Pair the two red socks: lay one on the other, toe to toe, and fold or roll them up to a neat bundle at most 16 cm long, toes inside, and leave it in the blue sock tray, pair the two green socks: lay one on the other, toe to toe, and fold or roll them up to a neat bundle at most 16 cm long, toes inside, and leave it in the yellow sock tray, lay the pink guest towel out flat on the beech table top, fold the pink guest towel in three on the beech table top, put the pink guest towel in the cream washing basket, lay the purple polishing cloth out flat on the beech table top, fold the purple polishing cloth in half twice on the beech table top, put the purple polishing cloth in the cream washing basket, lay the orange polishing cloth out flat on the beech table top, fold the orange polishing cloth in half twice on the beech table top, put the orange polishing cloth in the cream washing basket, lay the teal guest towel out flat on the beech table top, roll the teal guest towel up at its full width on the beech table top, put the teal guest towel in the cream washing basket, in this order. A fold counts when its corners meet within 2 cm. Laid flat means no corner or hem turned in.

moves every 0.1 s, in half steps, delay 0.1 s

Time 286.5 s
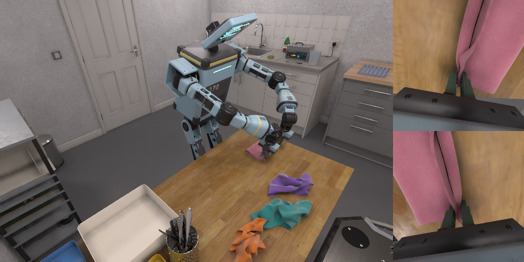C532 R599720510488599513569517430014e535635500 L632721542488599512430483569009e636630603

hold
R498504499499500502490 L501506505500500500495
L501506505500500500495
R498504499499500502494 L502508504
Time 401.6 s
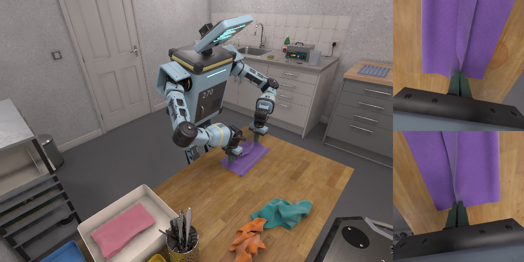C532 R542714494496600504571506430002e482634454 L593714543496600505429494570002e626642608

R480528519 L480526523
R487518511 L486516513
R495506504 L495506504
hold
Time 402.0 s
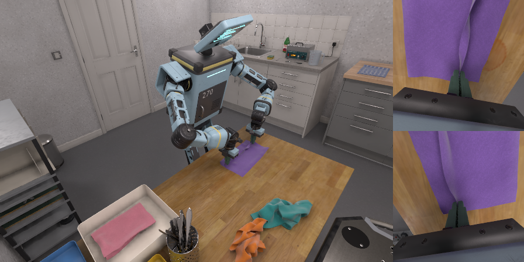C532 R539719497496600505571506430002e480638456 L590719546495600505429493570001e625645611

hold
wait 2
R509484492498500499500 L508488493499500497500
R520468481497500498500 L515474486
R527454474 L522460478498500499500e513474489
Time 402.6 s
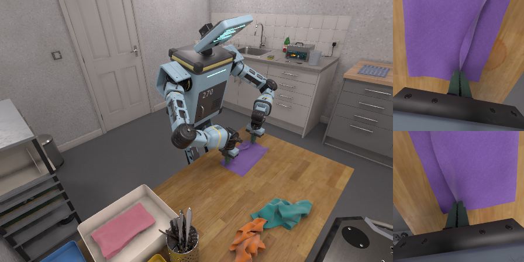C532 R539719497496600505571507430002e480637455 L590719546495600505429493570001e625645610

R529448470 L526452476
R533440466 L529446473
R537436464 L530446469
R538434462 L531444467
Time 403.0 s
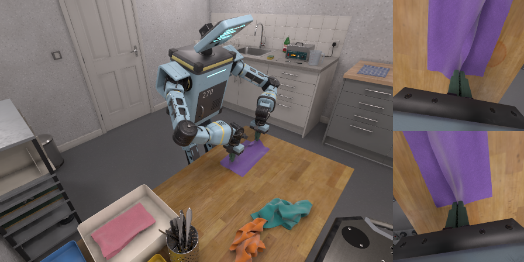C532 R546707490497600503571505430002e482631453 L596708541496600504429495570001e628639608

R538434462 L531444467
R535438463 L530446469
R532444468e517466494 L529450470
R528454472 L526456476
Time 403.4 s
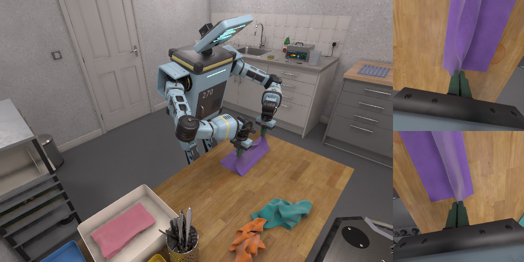C532 R553694483497600503571505430002e486624452 L601698535496600504429494570001e630634604

R520462477 L521464480
R512478486 L511480488
hold
L500500500
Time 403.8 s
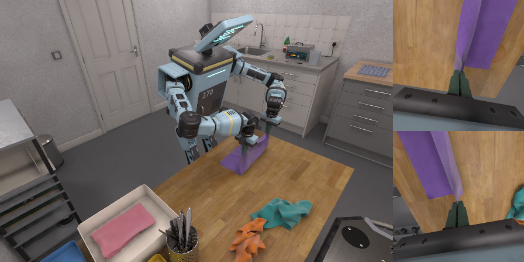C532 R558685477497600503571505430002e488619451 L607689530496600504429494570001e631630601

hold
hold
hold
hold
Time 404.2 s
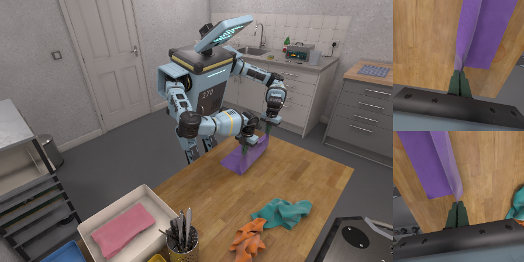C532 R558685477496600503571505430002e488619451 L607689530496600504429494570001e631630601

hold
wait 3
R490502510 L490506510
R479504520 L482510520
R471508530 L475512527
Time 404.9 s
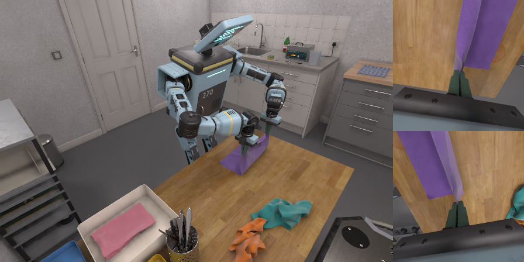C532 R558685478496600503571505430002e488620451 L606689530496600504429494570001e631630601

R467512534 L471510530
R466518536 L470514531
R465522537 L468520532e500506516
R463528536 L467526534
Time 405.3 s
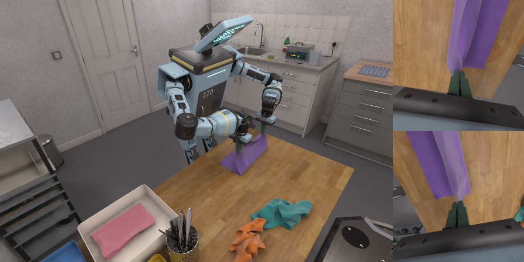C532 R551687485497600503571505430002e484622451 L600692536496600504429495570001e631633605

R462534538 L469530530
R462542538e486520504 L469536530
R464546535 L470538529
R470548529 L473540526
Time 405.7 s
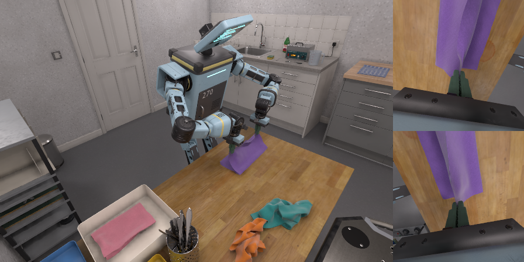C532 R544693492497600503571505430002e481626451 L594697542496600504429495570001e630636609

R473552526 L477544524
R478554522 L482546520
R485554519 L487546515
R488552514 L490542510
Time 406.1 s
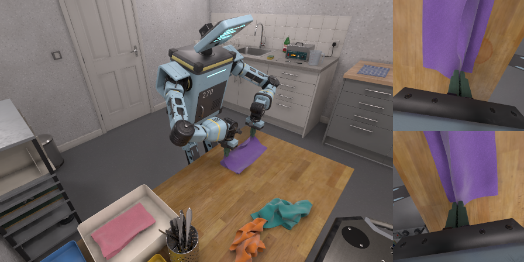C532 R538704498496600503571505430002e479632453 L588706548496600504429494570001e628640612

R491548511 L492540509
R493542508 L493536508
R495536504 L497530505
R497522501 L499518502
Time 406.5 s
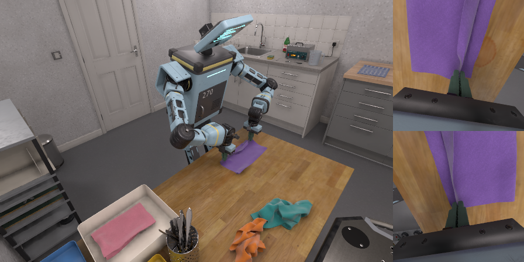C532 R535716501496600503571505430002e478638455 L586716550496600504429494570001e626644613

hold
hold
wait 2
R498510499502500501500 L499508502502500501500
R497516501503500502514 L498514503503500502514
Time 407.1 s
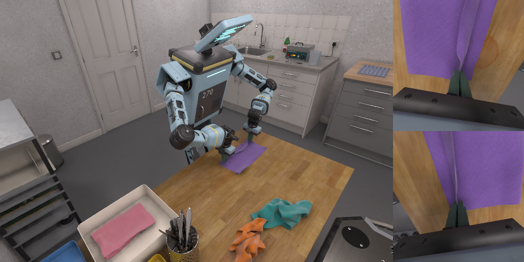C532 R535719501497600504571505430002e478639456 L586719551496600504429494570001e625645613

R494514506504500505512 L495512504504500505512
R491504508506500506514e505498499 L493502505506500506518
R490496506508500507500 L495498509508500507500
R487496502508500509500 L496498511508500509500
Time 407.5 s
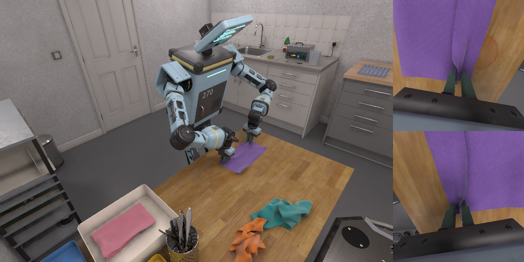C532 R533721502494600507571509430016e479640456 L585721552493599507429490570019e625646613

R485496503510500510500 L494498518510500510500
R480496507510500510500 L493498524510500510500
R476498514 L488500528
R474500517 L484498528
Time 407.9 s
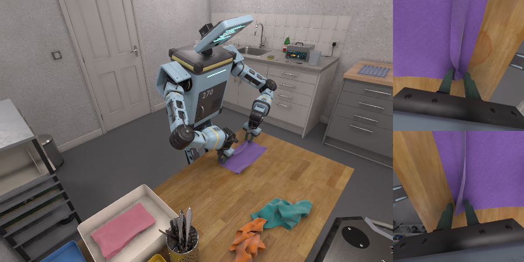C532 R530720503486598514570519431026e478639456 L584720555486598514431480569026e625646613

R474502522 L478498526
R476500521 L478500522e500498507
L479502520
L481500517
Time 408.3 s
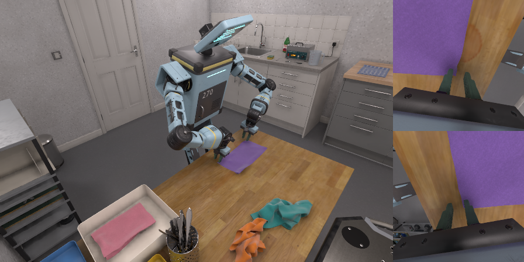C532 R525720508486598514570520431026e475640456 L579720561486598515431479569026e625646617

R499496502 L485494514
R497486505500500500506 L491486508500500500506
R498474508496500495500 L495474504496500495500
R499468509492500491500 L497470501492500491500
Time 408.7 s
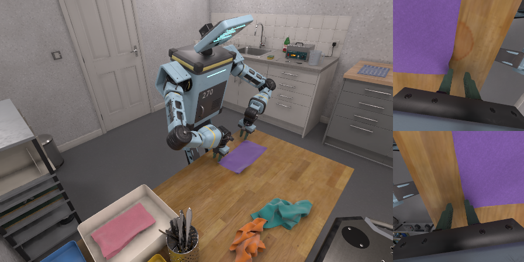C532 R524719508486598514570520431032e475640456 L576719564486598515431480569030e625646618

R500478504493500492500 L498478499492500493500
hold
hold
hold
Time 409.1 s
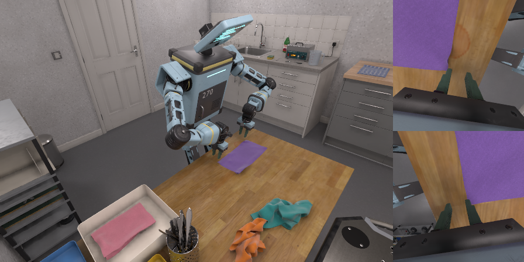C532 R524714509491599510570513430032e473638455 L576714564490599510430486570032e626645619

hold
hold
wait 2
L498500496 B500502500
L493500492 B499505500
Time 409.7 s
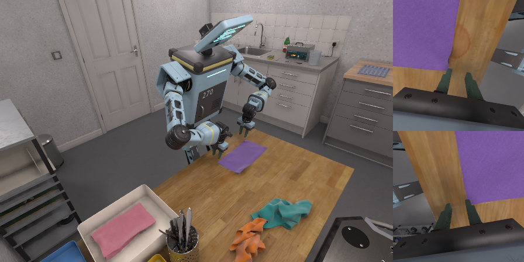C532 R524714509491599510570514430032e474638455 L576714564490599510430486570032e626645619

L491500488 B499508500
L487500486 B499511499
L485500482 B499513499
L484500479 B498514499
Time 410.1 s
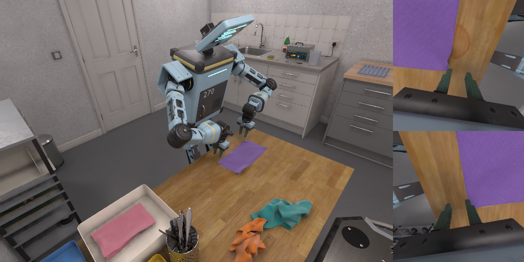C532 R526714512491599510570514430032e475638457 L576714563490599510430486570032e627646618

L484500479 B498513500
L483500481 B498512500
L487500483 B499511500
L489500487 B499509499
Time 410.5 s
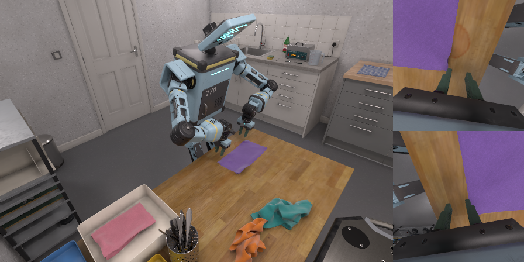C532 R529714517491599510570514430032e479638462 L576714564490599510430486570032e629648617

L495500493 B500505499
L496500495
L498500496501498498500
hold
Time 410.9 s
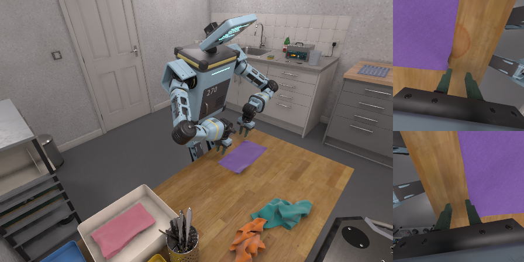C532 R531714518491599510570514430032e480638464 L576714564490599510430486570032e630649617

hold
hold
R513494494501486498504 L501500498500486500505
R529488486504472498500 L503498495499472497504
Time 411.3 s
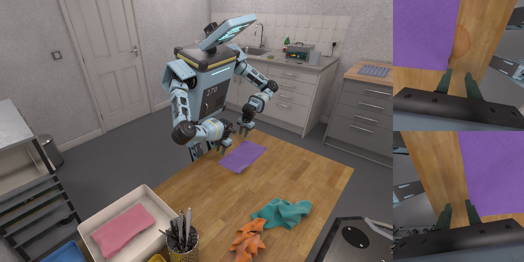C532 R531714518491599510571514431034e480638464 L576714563490599510429486569032e629649616

R541486485504466498500 L505498496499464497500
R546488488504464498500 L505498496499464497500
R553486489504464498500 L506498494499466497500
R558486487504466498503 L506498494499466497503
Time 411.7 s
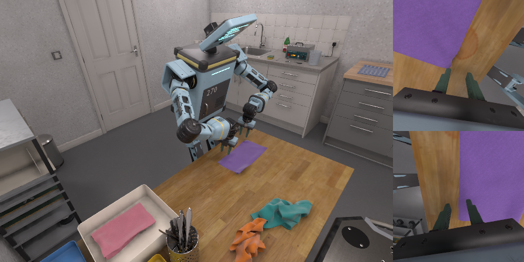C532 R540711515490599511586514452036e486635463 L577714562490599507413488548036e629651619

R563486490504466498500 L506498494498466496500
R570488494504466498500 L506500494499466497500
R576492500504466498500 L508500493499464497500
R579494504502466497504 L509498492499464497504
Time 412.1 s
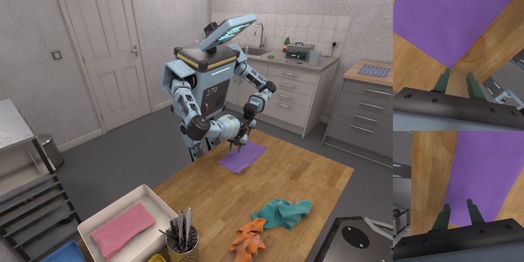C532 R554709513489599511596513476039e498633465 L578714561491599504404490524039e628652621

R577496510502466497500 L508498493499466497500
R579496516505466496500 L507500492499466497500
R581498519505466496500e570492538 L508502493498466496500
R583498520502466497504 L508502493498466496504
